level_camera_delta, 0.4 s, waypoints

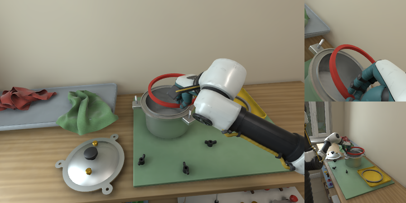R 80 369 451, -7 98 21, -30 -22 93, 2, tips 17 37 123, 23 55 126, 6 53 124, -10 43 56, -22 42 51. Base. Camera 1321, -3 62 78, 100 5 0

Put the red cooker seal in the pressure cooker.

R497522500501500500498t504532484i496478489m499486491r500500500l501499500 B500500500
